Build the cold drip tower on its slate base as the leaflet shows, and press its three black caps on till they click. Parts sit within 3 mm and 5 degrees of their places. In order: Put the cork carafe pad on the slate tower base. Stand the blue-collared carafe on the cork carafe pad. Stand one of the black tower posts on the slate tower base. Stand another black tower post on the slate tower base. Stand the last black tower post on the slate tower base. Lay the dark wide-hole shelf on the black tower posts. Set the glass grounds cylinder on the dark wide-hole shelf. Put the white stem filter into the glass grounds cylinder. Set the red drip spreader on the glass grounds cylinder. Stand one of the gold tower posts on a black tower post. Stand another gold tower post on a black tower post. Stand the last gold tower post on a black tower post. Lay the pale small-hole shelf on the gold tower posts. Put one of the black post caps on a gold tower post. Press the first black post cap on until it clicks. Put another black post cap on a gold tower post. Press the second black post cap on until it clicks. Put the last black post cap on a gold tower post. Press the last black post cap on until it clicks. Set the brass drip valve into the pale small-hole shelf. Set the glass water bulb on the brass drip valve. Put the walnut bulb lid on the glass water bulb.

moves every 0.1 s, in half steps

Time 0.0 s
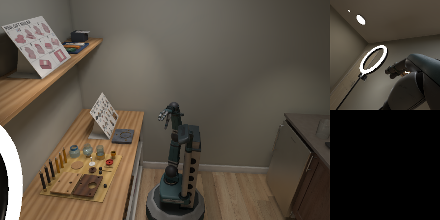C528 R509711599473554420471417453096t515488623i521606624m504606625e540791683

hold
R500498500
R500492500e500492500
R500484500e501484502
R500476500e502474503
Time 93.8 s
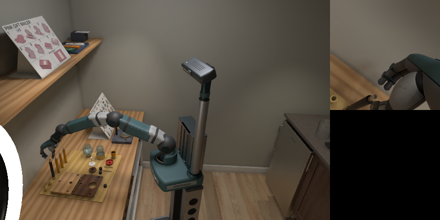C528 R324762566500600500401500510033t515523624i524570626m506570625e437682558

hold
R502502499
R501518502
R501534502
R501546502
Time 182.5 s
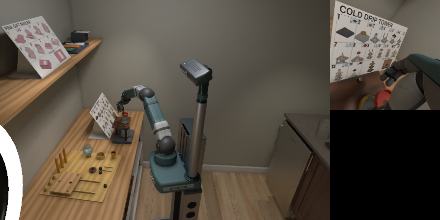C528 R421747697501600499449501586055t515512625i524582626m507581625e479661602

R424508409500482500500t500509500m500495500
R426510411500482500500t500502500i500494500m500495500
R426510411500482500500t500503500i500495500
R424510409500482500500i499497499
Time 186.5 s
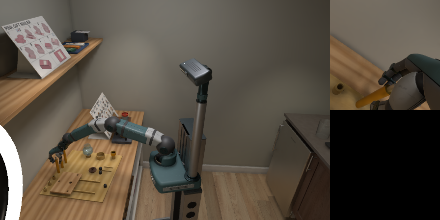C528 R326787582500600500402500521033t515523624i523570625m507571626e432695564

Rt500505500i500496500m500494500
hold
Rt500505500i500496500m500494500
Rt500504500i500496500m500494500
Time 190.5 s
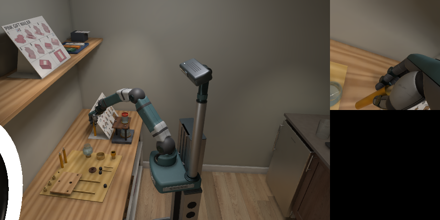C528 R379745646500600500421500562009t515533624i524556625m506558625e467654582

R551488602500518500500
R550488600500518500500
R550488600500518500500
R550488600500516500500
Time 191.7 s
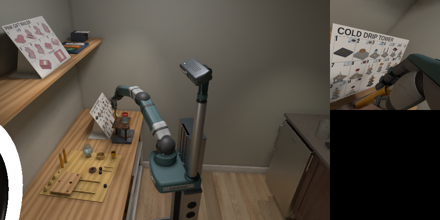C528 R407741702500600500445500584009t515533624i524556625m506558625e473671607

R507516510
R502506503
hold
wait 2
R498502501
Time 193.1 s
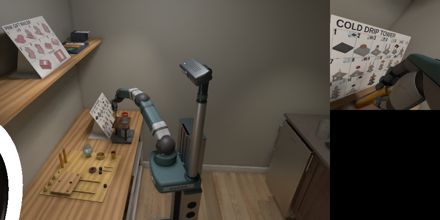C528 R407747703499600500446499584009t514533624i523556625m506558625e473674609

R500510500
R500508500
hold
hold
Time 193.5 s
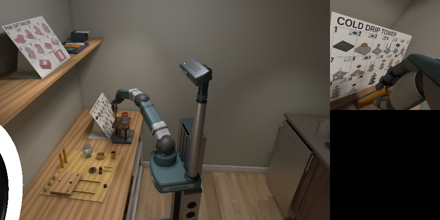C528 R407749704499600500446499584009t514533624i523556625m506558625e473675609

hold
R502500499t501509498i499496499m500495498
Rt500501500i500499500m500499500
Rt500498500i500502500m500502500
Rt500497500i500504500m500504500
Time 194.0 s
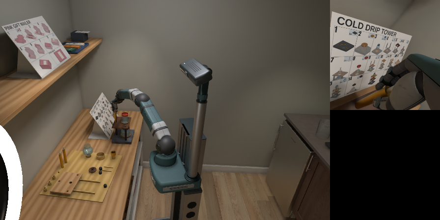C528 R407749703499600500446499584013t514530624i524557625m506560626e473675609

Rt500492500i501511500m500511500
Rt501492500i500512500m500511500
Rt501496500i500508500m500506500
hold
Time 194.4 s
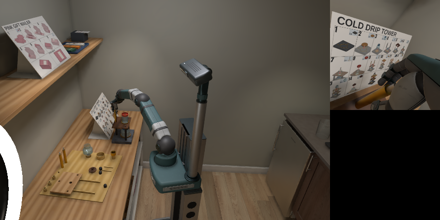C528 R407749703499600500446499584031t514524624i524569625m507570626e473675609

Rt501501500
hold
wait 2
R500476500
R500452500
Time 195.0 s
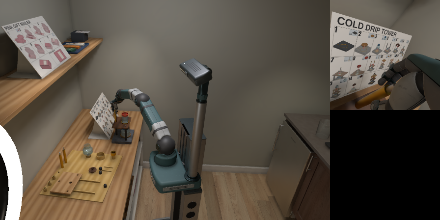C528 R407747703499600500446500584030t515524624i524569625m507570626e473674609

R500436500
R498436497t500499500i500501500
R487440482499496498500
R474452465499494498500
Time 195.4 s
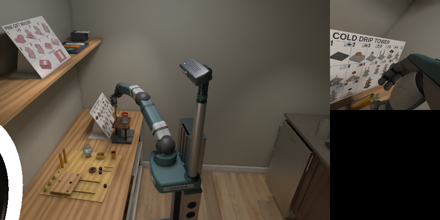C528 R406734702499600500445500584031t515524624i524570625m507570626e473671607

R457482440500490500500
R442510419500486500500
R434524409500482500500
R432528406500482500500
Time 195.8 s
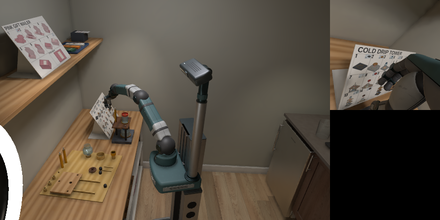C528 R395734687500600500437500578032t515524624i524570625m507570626e471665599

R432526406500482500500
R430526407499482498500
R430526407499482498500
R432528409500484500500
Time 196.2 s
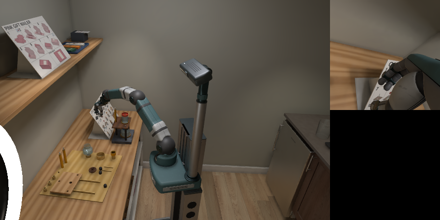C528 R381739668500600500428500569032t515524624i524570625m507570626e466662592

R433526408498484501500
R432526406500482500500
R432526406500482500500
R432526406500482500500
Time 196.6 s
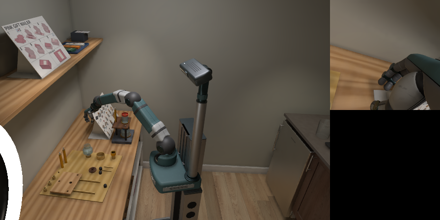C528 R366745649500600500419500559032t515524624i524570625m507570626e459663586

R433526408500482500500
R433528408500482500500
R433532408500484500500
R433534408500484500500
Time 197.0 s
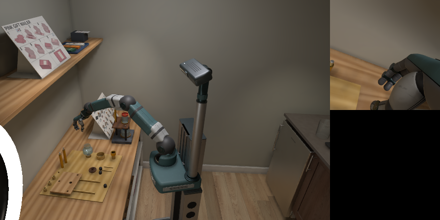C528 R353751630500600500412500548032t515524624i524570625m507570626e452667580

R434536409500484500500
R434538409500484500500
R434542409500484500500
R437542412501484502500
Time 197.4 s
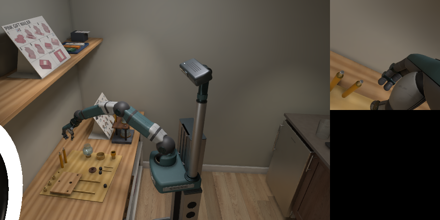C528 R339759611501600500407501537032t515524624i524570625m507570626e444676574

R440542417501486502500
R448540427500488500500
R464538449500492500500
R482534473
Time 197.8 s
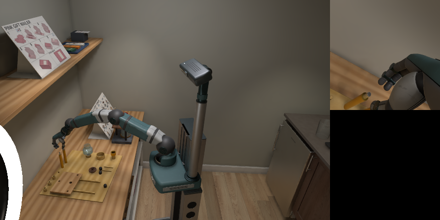C528 R328768597501600500404501528032t515523624i524570625m507570626e437686569

R494520489
hold
hold
R500500500500500500500
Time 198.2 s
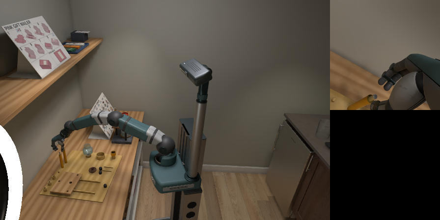C528 R327771596500600500404501528032t515523624i524570625m507570626e436688569

R501504502
R501518502
R501532502
R500542503501500502500
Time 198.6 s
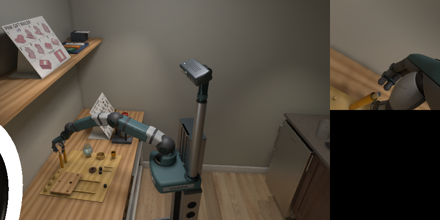C528 R327774596501600500404501528032t515523624i524570625m507570626e435690569

R498542501
R500542500
R500540500
R500536500
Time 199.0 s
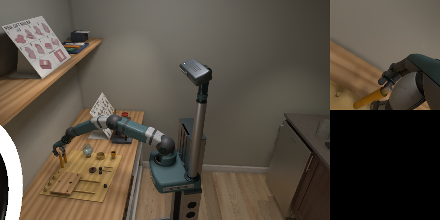C528 R327783596500600500404500528032t515523624i524570625m507570626e434695570

R500528500
hold
R500504500
R500500500
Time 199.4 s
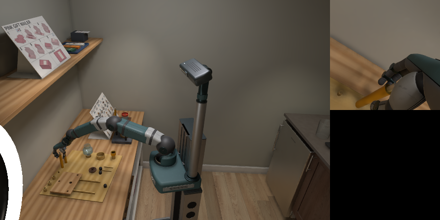C528 R327787596500600500404500528032t515523624i524570625m507570626e433697570

Rt500505500i500496500m500494499
hold
Rt500505500i500496500m500495500
Rt500504500i500496500m500496500
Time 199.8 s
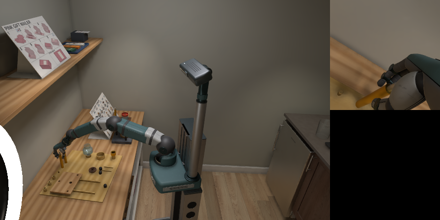C528 R327787596500600500404500528021t515529624i524566625m507564625e433697570

Rt500504500i500496500m500496500
Rt500504500i500496500m500495500
Rt500504500i500496500m500495500
Rt500502500i500495500m499500500
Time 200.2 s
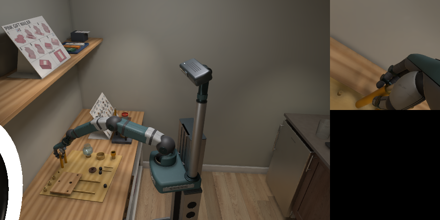C528 R327787596500600500404500528014t515532625i524561625m507560626e433697570

Rt500499500i500495500m500501500
Ri500495500
Rt500507498i499498499m500496499
Rt501513496i499498498m500494497
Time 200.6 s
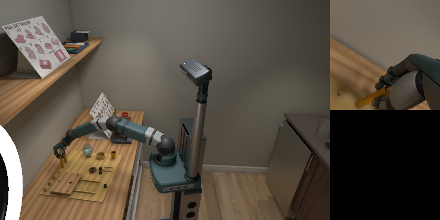C528 R327787596500600500404500528013t515531624i524557626m506560625e433697570

Rt501511497i499499499m500495498
Rt501511497i499497499m500495498
Rt501512497i499495499m499494498
Ri499494498m499493497
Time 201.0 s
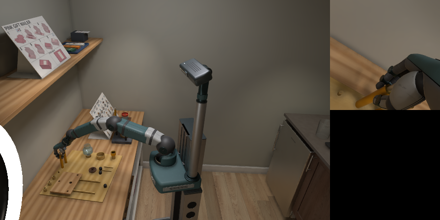C528 R327787596500600500404500528010t515534624i524559625m506560625e433697570

Rt501512496
Rt501513496
Ri499494498
R500486500m500492497
R500464500t501514496
R516442505500502500500
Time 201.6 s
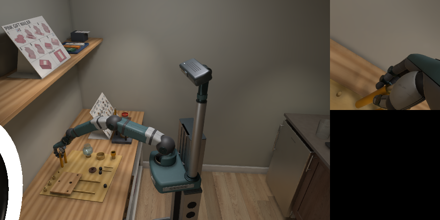C528 R327784596500600500404500528010t515534624i524558625m506559625e434695570

R542428516500504500500t501514495i498493497
R564418525500506500500t501516494i498492497m499491496
R573414528499508498500t501517494m499490496
R574416532499508498500
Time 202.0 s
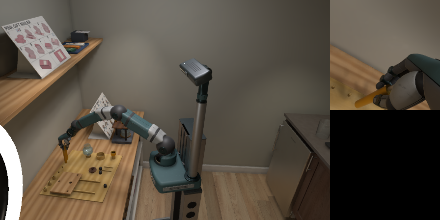C528 R339767600499600500405499532009t515534624i523558625m506559625e442675570

R574420535499508498500
R574422542499510498500
R574426549499512498500
R573436560499514498500
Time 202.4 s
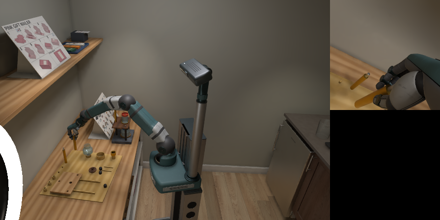C528 R354751608499600500408499539009t515534624i523558625m506559626e455659571

R573442570502516499500
R570452580502516499500
R568460587500518497500
R564466592499520498500
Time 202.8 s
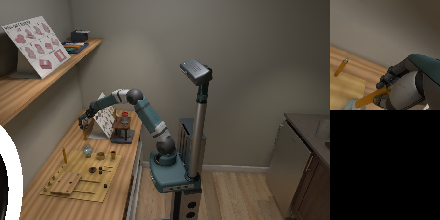C528 R369741624499600500413499549009t515534624i523558625m506559626e466651573

R562472596500520500500
R560474597500518500500
R562476599502518499500
R562474599500520500500
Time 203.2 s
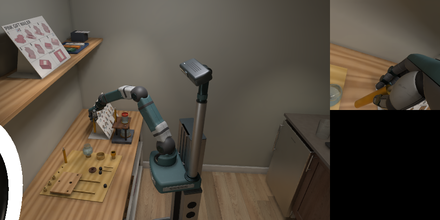C528 R381735644500600500421500561009t515534624i523558625m506559626e472650579

R563474598500520500500
R563474598500518500500
R563476598502518499500
R560476597500518500500
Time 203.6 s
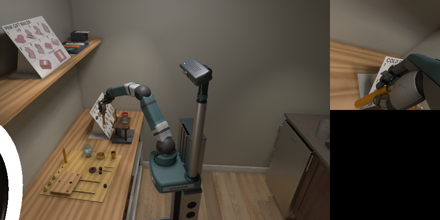C528 R393730661500600500429500571009t515534624i523558625m506559626e476650585

R562476596500518500500
R562474596500518500500
R562474596500518500500
R562474596502516499500
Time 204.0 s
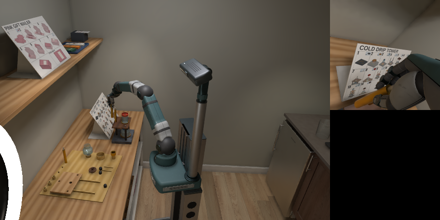C528 R405725681500600500440500580009t515534624i523558625m506559626e479654593

R563476598503516500500
R563476598501516502500t500516494m500490495
R562474596500516500500
R561480594500516500500
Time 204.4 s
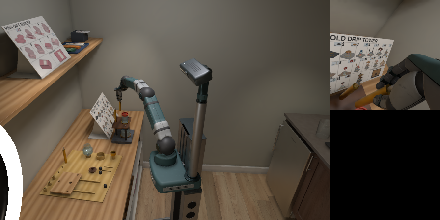C528 R420719704500600500451500587009t515534624i523558625m506559625e481662604

R561490594500514500500
R553520580503512500500
R538562557503508500500
R520588530
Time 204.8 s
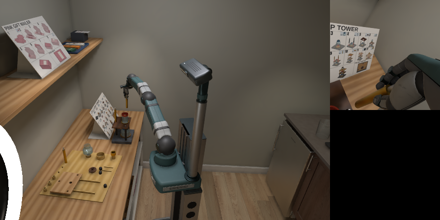C528 R430724720500600500459500591009t515534624i523558625m506559625e482675614

R510598513
R502584503
R500562500
R500534500
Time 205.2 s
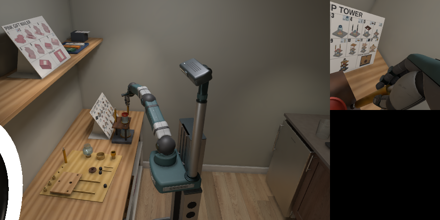C528 R431741722500600500459500591009t515534624i523558625m506559625e482678616

R502514499
hold
hold
hold
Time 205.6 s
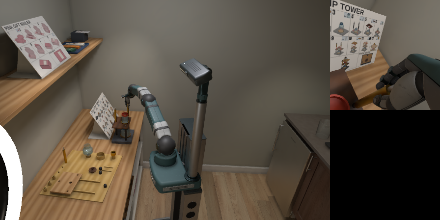C528 R431743722500600501459499591009t515534624i523558625m506559625e482678616

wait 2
R497500500500498500500
R496504501502496499500
R496506501502496499500
R498508501500496497500
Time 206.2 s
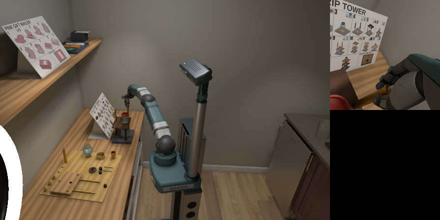C528 R431744722501600501457499590009t515534624i523558625m506559625e482679617

R500508500
R500510500
R500508500
R502510499
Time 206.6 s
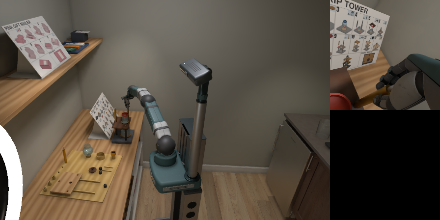C528 R431746722502600501457500590009t515534624i523558625m506559625e481680617

R502510499
R500510500
R500508500
R499508498
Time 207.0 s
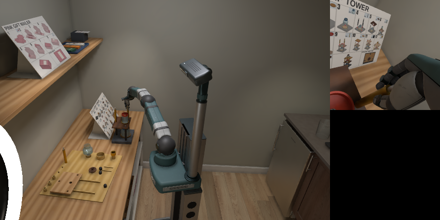C528 R431749722502600501457500590009t515534624i523558625m506559625e481681617

hold
hold
hold
Rt500508498i499496499m500495498
Rt500499500i500499500m500499500
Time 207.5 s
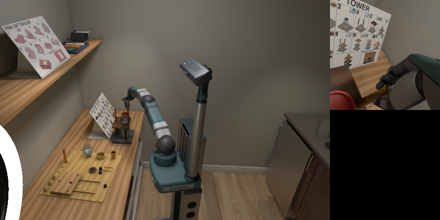C528 R431749722502600501457500590010t515533624i523558625m506559625e481681617

Rt500498500i500502500m500502500
Rt500497500i500504500m500504500
Rt500492500i500510500m500510500
Rt500492500i500510500m500510500
